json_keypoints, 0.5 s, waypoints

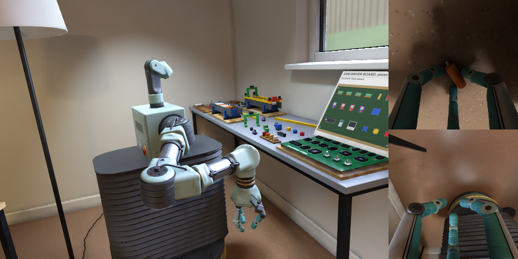R 140 -492 561, 1 7 -100, -78 62 3, 30, tips 0 -23 147, 20 12 147, -20 12 147. L 183 321 19, 0 0 -100, -32 -95 0, 38, tips 0 27 147, 24 -14 147, -23 -13 147. Base. Camera -284 -1161 1093, 37 90 -24, 91 -40 -10
{"right": {"points": [138.9, -500.1, 681.0, 159.8, -507.1, 560.4, 120.9, -476.2, 562.1], "thumb": [0.0, -22.6, 146.8], "index": [19.7, 11.7, 146.6], "middle": [-19.8, 11.9, 146.5]}, "left": {"points": [182.8, 320.7, 138.7, 173.3, 293.2, 18.7, 191.9, 347.9, 18.6], "thumb": [0.0, 26.7, 147.0], "index": [23.5, -13.7, 146.7], "middle": [-23.4, -13.2, 146.8]}, "base": [0.0, 0.0, 0.000]}

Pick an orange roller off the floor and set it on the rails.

{"right": {"points": [138.6, -499.9, 681.1, 159.8, -507.0, 560.6, 120.7, -476.0, 562.3], "index": [19.4, 11.7, 146.2], "middle": [-19.9, 11.9, 146.6]}, "left": {"points": [182.8, 320.8, 133.0, 174.5, 297.3, 13.0, 190.5, 344.0, 12.9], "thumb": [0.0, 21.2, 146.9], "index": [20.0, -11.2, 146.5], "middle": [-19.4, -11.1, 146.6]}, "base": [-0.1, 0.0, 0.000]}
